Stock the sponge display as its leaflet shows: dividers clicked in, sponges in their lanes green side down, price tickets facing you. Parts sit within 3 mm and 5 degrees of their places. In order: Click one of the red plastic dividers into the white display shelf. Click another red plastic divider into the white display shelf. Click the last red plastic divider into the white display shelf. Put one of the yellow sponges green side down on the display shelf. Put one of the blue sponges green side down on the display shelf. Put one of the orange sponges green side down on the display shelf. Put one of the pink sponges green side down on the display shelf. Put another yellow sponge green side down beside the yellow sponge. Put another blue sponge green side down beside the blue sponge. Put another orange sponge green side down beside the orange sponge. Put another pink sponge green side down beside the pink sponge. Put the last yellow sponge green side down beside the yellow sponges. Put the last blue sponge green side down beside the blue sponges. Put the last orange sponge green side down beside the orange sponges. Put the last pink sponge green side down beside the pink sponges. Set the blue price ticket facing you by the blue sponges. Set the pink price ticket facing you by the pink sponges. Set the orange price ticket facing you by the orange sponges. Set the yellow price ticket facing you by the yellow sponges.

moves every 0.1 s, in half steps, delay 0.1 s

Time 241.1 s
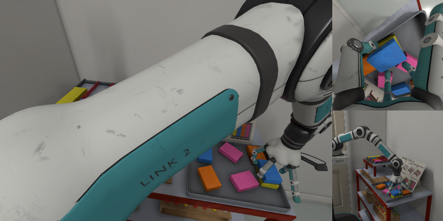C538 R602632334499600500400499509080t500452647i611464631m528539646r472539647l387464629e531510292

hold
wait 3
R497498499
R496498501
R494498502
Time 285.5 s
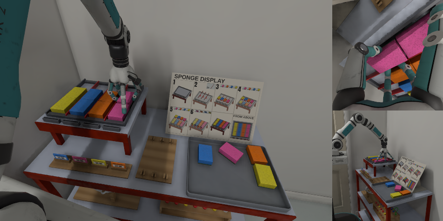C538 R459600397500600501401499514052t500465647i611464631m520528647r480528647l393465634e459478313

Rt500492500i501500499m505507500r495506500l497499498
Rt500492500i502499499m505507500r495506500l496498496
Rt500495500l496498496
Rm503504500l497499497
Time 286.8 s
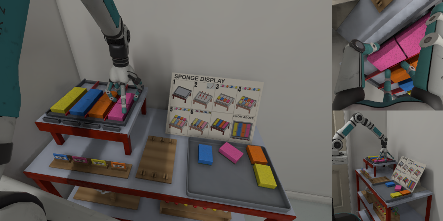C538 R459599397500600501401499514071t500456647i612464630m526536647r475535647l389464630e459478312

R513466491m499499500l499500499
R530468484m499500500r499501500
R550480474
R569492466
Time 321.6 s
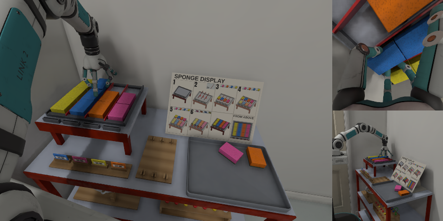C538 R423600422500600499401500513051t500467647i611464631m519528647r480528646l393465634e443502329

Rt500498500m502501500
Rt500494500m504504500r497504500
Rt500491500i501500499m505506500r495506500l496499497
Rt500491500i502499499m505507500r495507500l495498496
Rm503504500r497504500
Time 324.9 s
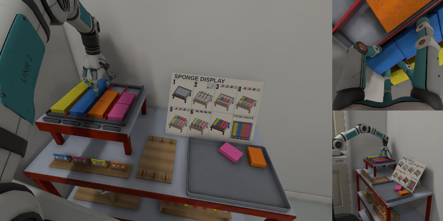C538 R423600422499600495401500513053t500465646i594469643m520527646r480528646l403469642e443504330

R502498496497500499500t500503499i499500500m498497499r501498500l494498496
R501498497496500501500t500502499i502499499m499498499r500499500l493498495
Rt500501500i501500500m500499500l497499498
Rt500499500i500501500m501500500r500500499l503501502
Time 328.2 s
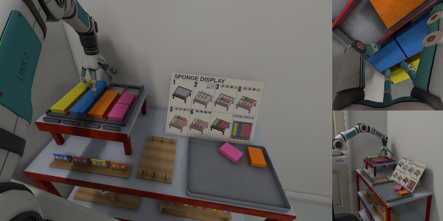C538 R422600423500600500401500513066t500459647i612464630m524533646r476533646l387464629e442503329

hold
R502498496
R504498495
hold
R505496497
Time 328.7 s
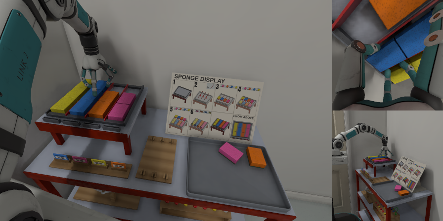C538 R422600423500600500401500513066t500459647i613463629m524533646r476533646l387464629e443502329

hold
hold
R501498497
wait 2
Rt500498500m501502500r499502500
hold
Rt500498500
hold
R502494496
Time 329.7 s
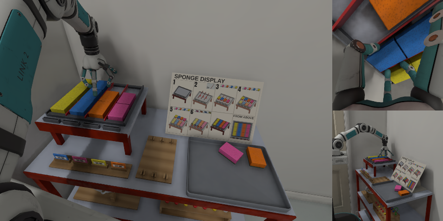C538 R422600423500600500401500513070t500457647i613463629m525535647r475535646l387464629e443502329

R501488494
R498484487
R497484473
R494484456
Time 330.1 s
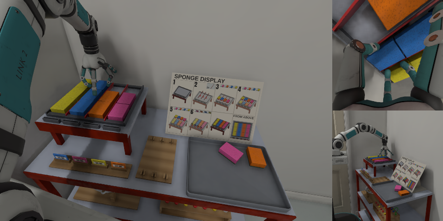C538 R422598422500600500401500513070t500457647i613463629m525535647r475535646l387464629e443500328

R492490438
R492494428
R492500428
R492504442
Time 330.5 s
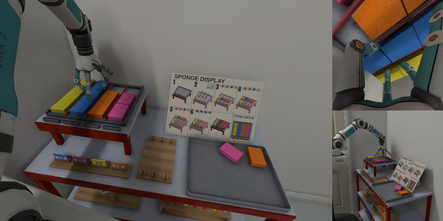C538 R420596409500600500401500513070t500457647i613463629m525535647r475535646l387464629e442487318

R495508460
R499510477
R501510490
R502506496
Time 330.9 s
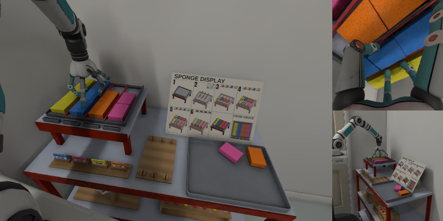C538 R419599402500600500401500513070t500457647i613463629m525535647r475535646l387464629e442484316

R502502496
hold
R501498497t500501500
R502498499t500505499i498501502m498497499r502497499l502500502
Rt500502500i500500501m499499500r500499500l500499500
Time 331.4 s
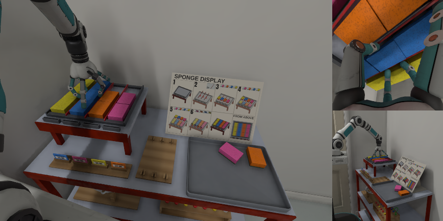C538 R419600402500600500401500513070t500457647i613463629m525535647r475535646l387464629e442485317

Rt500502500m499499500r501499500
Rt500504499i497501503m498496500r502497500l503501503
R503498498t500499500i499500500m500499500r501499500l500501500
Rt500499500i501499499
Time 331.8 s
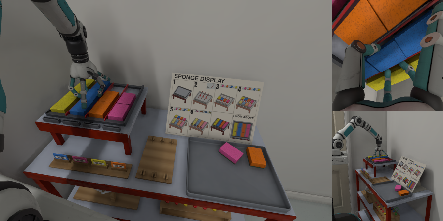C538 R419600402500600500401500513064t500461646i611464631m524533646r476533646l388463630e442485317

R504498499i503499497l498500498
hold
hold
hold
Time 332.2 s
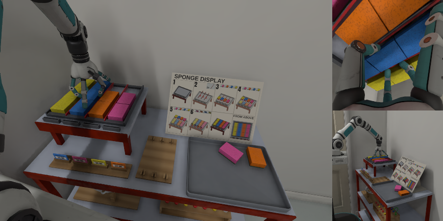C538 R420600402500600500401500513065t500459646i611464631m524533646r476533646l387464629e442485317

hold
Rt500497500m501502500r498502500
hold
Rm501502500
hold
R502492496
R501482497
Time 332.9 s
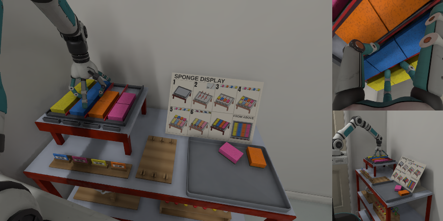C538 R420599402500600500401500513070t500456646i611464631m525535646r474535646l387464629e442484317

R507472496
R516464494
R534468489t500496500m503504500r498504500
R556480484500502500500
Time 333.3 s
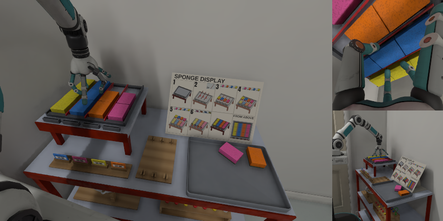C538 R423593401500600500401500513072t500456646i611464631m526535646r474535646l387464629e444481314

R576492477
R589496474m501501500
R593498473502500499500
R595498472
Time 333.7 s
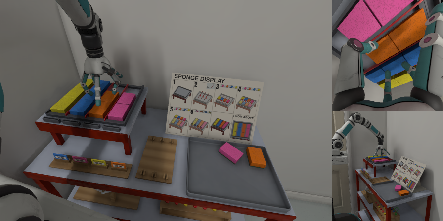C538 R441593396500600500401500514079t500452646i611464631m528538646r472539646l387464629e452476310

R595498472
R595496472500502500500
R596496474
R596498474
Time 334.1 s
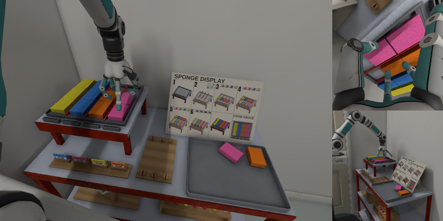C538 R459592392499600501401499515079t500452646i611464631m528538646r472539646l387464629e458473307

R595500472
R593502473502502499500
R593504473
R595504472
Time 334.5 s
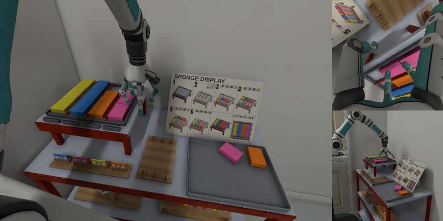C538 R479593387499600501401499516079t500452646i611464631m528538646r472539646l387464629e466471304

R594508471
R593510473501500497500
R593514473
R595514472502502499500
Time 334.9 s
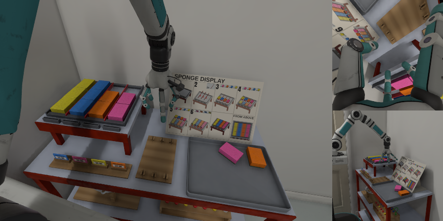C538 R499595381500600502401500515079t500452646i611464631m528538646r472539646l387464629e474471302

R595516472t500503500m498498500r501497500
R593518473i501500499r501498500l501500501
R591522475t500501500m499499500r500499500l500499500
R591522475t500501500i502499498m500499500r501500500
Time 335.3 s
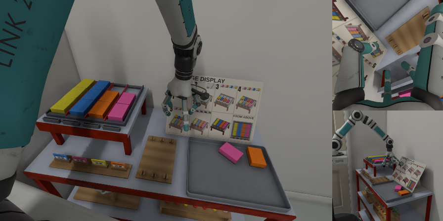C538 R521600375500600502401499516074t500455646i611464631m527537646r473537646l387464629e485474302

R591524475t500504499i501499499m498497499r502497499l502501502
R591524475502502499500t500501500i502499498m499499500r501499500l500501500
R590522473t500502500m499498500r501498500l501500501
R589522474t500499501m500501501r500500501l499499499
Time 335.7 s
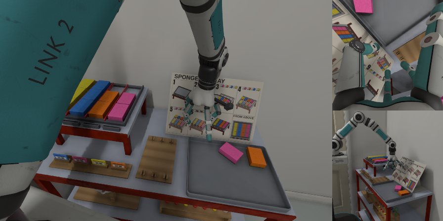C538 R539605371500600503401499517071t500457646i612464630m526535646r474536646l388464630e493478303

R589522474i501500499
R589524474t500499500
R590524473
R590524473502502499500i502499498
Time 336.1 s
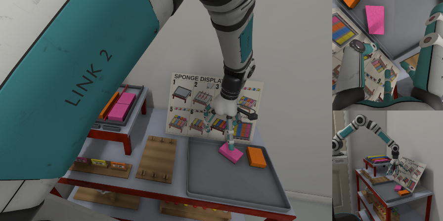C538 R561611365500600503401499517072t500456647i611464631m526536647r474536647l387463629e506487303

R590522476
R590522476
R589524474i501500499
R587524472501502497500
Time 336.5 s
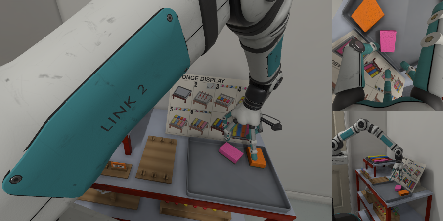C538 R578616361500600503402499518072t500456646i613463629m526536647r474536647l388463629e514494302

R583522476
R576522477
R564528481502500499500
R552538484
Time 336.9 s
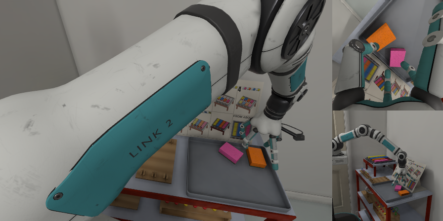C538 R597622355500600504402499518072t500456646i613463629m526536647r474536647l388463629e525509300

R537544490
R520548494
R505546497
R499540498
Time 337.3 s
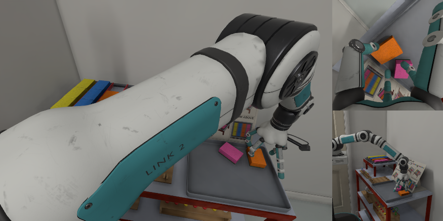C538 R603633354500600504402499518072t500456646i613463629m526536647r474536647l388463629e529520300

R499532498
R497526499
R497520499
R497514499
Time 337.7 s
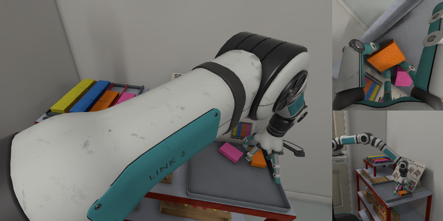C538 R603639354500600504402500518072t500456646i613463629m526536647r474536647l388463629e530524301

R499506498
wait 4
R497498499
R496498501
hold
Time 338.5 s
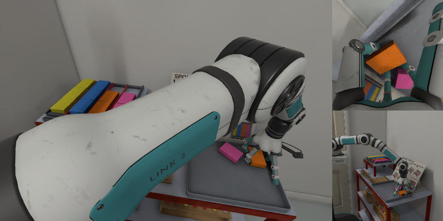C538 R603640354501600504402500518072t500456646i613463629m526536647r474536647l388463629e530525301

hold
R496498498
hold
Rt500501500m499498500r501498500
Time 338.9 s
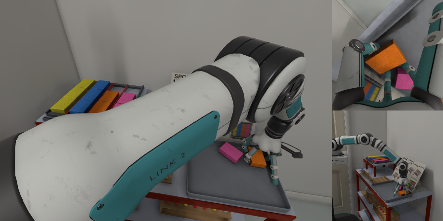C538 R602640354501600504402500518071t500456646i613463629m525536647r475535647l388463629e530525301

R497498499
Rt500505499i497501503m497495499r503496499l502501502
R496498501t500502500i499500500m498497500r502498500l500500499
Rt500504500m497495500r503496500
Rt500503501i501500499m497496500
Rt500504500m497496500r503496500
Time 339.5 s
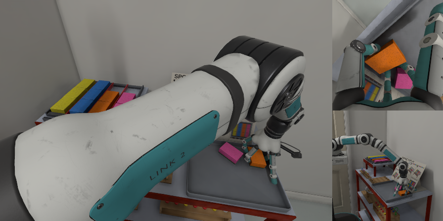C538 R602640354501600504402500518063t500460646i609464632m523532647r477532647l391464632e530525301

Rt500501499m499498499r501498499
Rt500504498i501500499m497496498r503496498l498500498
Rt500506498i496501503m497495498r503495498l502501502
R499498498i493502505l504502504
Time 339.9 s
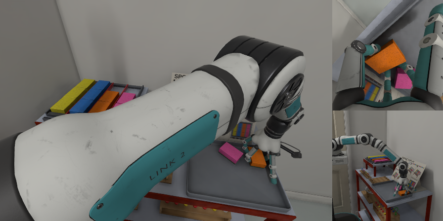C538 R602640354501600504402500518059t500460646i609465633m522530646r478530646l393465634e530525301

Rt500506499i494502505m497496499l505502504
Rt500506499i496501503r503496499l505502504
Rm497496499l504501503
Rt500506498m497495499r503496499l504501502
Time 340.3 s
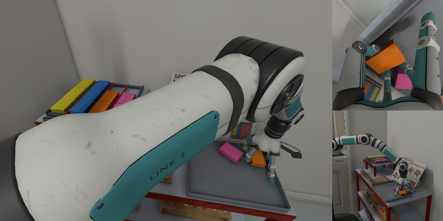C538 R602641354501600504402500518057t500462646i601467639m521529646r479529646l398467639e530525301

hold
Rt500506498i498501501r503496499
Rr503496499l505501503
Ri498501501l507502504
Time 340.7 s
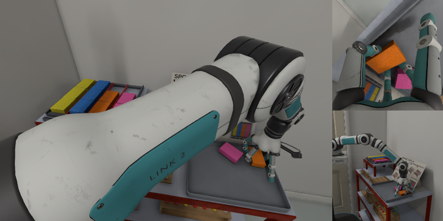C538 R602641354501600504402500518054t500464646i599468640m521528646r479528646l401468640e530525301

R498494497i496501502m497496499
R498490497
R499486498t500505499i495501502r502496499l503501501
R497480499i496501502
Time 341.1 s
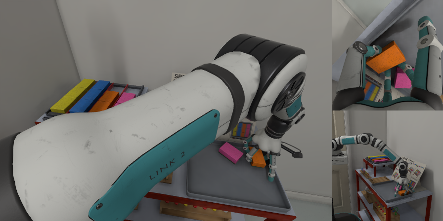C538 R602640354501600504402500518052t500464645i595469642m520527646r480528646l408470644e530524301

R497472499i496502502m497496498r503496499l502501501
R497462499t500505499i496502502
R497454499
R491446501
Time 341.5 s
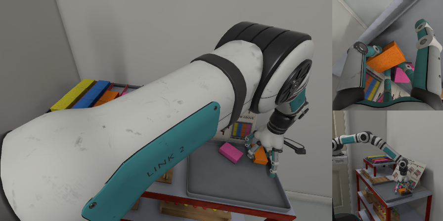C538 R602632354501600504402500518050t500465646i590471645m519526646r480527646l410471645e529519300

R479444505
R460448512
R442456518
R430462521
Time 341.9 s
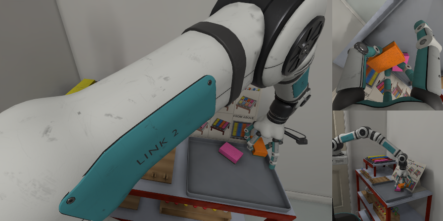C538 R594622357501600504402500518049t500466646i589471645m519526646r481526646l410471645e524507301

R426466523498498501500
R425468524t500505498m497496499r503497499
R425470524
R425470524
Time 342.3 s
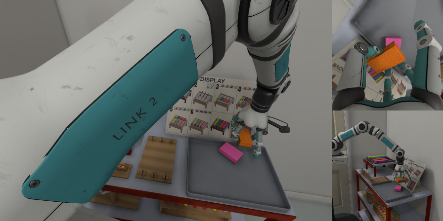C538 R579615362501600503402500518048t500467645i589471645m519526646r481526646l410471645e515496302

R425470524r502496499
R426468523498498501500
R426468523
R426468523
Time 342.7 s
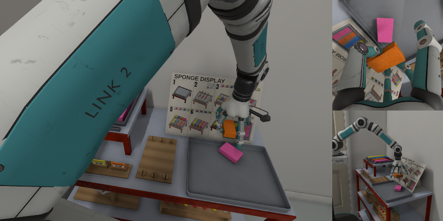C538 R565610367501600503401500517047t500467645i589471645m518525646r481525646l410471645e508490303

R426468523
R426468523
R425470524498498501500
R425470524
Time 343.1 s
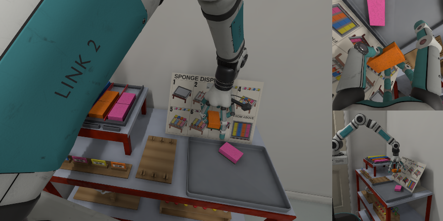C538 R547603373501600502401500516047t500467645i589471645m518525646r482525646l410471645e497481304

R426470523
R426470523
R425470524
R426472526498498501500
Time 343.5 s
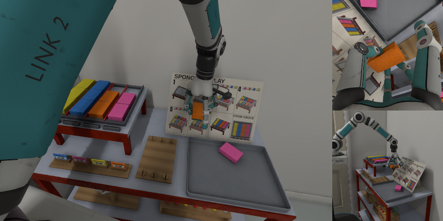C538 R531596379501600502401500516046t500467645i589471645m518525646r482525646l410471645e489477303

R427476528
R427478528
R425480529
R425482529
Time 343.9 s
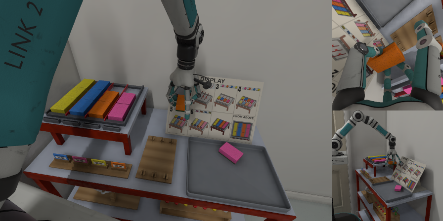C538 R515592385501600501401500515046t500467645i589471645m518525646r482525646l410471645e481475304

R426484530
R426486530
R425488531498498501500
R426490533
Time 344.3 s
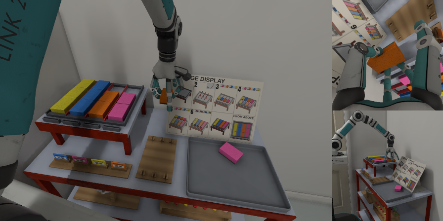C538 R500589391501600501401500515046t500467645i589471645m518525646r482525646l410471645e476474306

R427494535
R429494534t500504499m499497500r502497499
R428494532
R427494535
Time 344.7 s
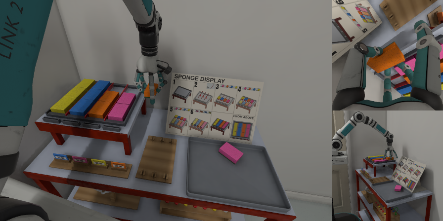C538 R482588400501600500401501515046t500468645i589471645m518525646r482525646l410471645e468477311

R425498536
R426500533501498502500t500503499i502499499m499498499r501498499l498499499
R428498532t500501500i506498497m500499500r501499500l494498497
R429498534i509497495l492497495
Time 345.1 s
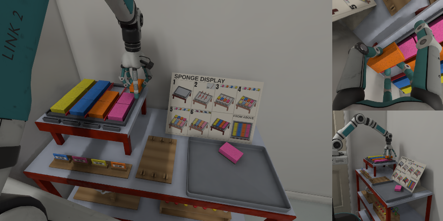C538 R466588408500600500401500514046t500468645i591471644m518525646r482525646l409470644e462481315

R431498534t500500501i510496494m500501500r500500501l490497494
R438496530i509497494l491497494
R444496528i508497495r499500500l492497495
R449496525i507498495m499499500r500499500l493498495
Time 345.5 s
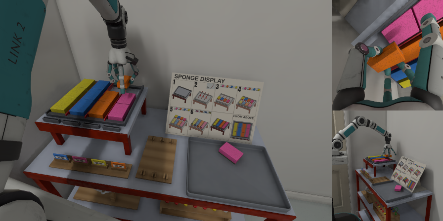C538 R453588414500600500401500514048t500467647i601467638m518526647r482526647l399467638e457485319

R456500520498500501500i505498496l495498496
R462504516i504499497l496499497
R470508513l497499497
R483514507i503499498l497499498
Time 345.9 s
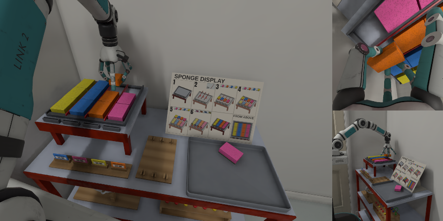C538 R443589419500600499401500514047t500467647i608465633m518525647r482525647l392465634e452492324

R494518502
R502514499
R502508496i501499499l499500499
R502502496m500499500
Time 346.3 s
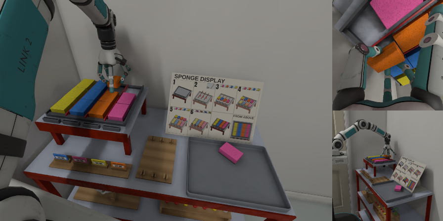C538 R442593420500600499401500514047t500467647i610464632m518525647r482525647l390464632e452493325

hold
Ri501500499
hold
Rl497499497
hold
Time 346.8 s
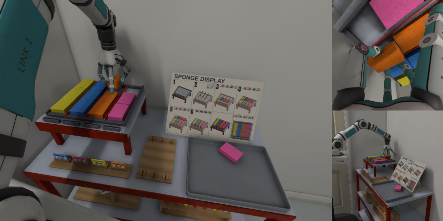C538 R442593420500600499401500514047t500467647i609464632m518525647r482525647l392465633e452493325

hold
hold
R503498498
R505498497
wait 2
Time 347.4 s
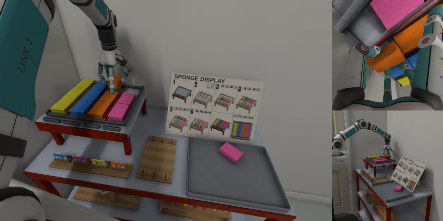C538 R443593420500600499401500514047t500467647i609464633m518525647r482525647l392465633e452493325

hold
R499498498
R497498499
R497500499
R499504498502498499500
R501508497
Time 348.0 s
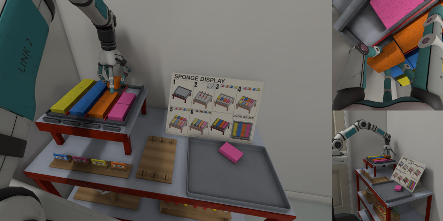C538 R442593420500600499401500514047t500467647i609464633m518525647r482525647l392465633e452494325

R501508497
R502510496
R501510494
R501510494
